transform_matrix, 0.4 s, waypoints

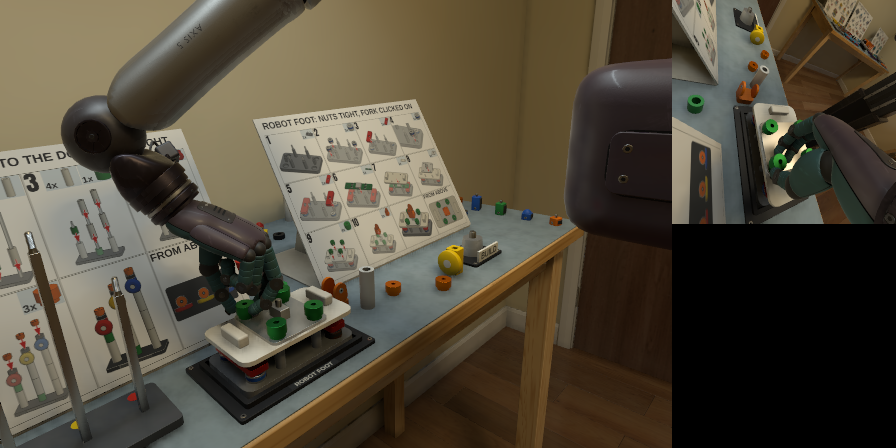R 492 163 76, 0 1 -100, -61 -79 -1, 14, tips 17 32 124, 24 62 125, 6 60 124, -10 41 58, -21 40 52. Base. Camera 52 398 329, 71 -63 -31, -68 -73 -6
matrix: 0.789 -0.615 0.003 0.492 -0.615 -0.789 0.011 0.163 -0.005 -0.011 -1.000 0.076; gripper: 0.014; thumb: 0.017 0.032 0.124; index: 0.024 0.062 0.125; middle: 0.006 0.060 0.124; ring: -0.010 0.041 0.058; little: -0.021 0.040 0.052
base: 0.000 0.000 0.000

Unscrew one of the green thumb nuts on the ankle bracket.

matrix: 0.924 0.382 0.004 0.492 0.382 -0.924 0.007 0.161 0.007 -0.005 -1.000 0.076; gripper: 0.000; thumb: 0.016 0.047 0.119; index: 0.022 0.054 0.122; middle: 0.006 0.056 0.122; little: -0.022 0.042 0.051
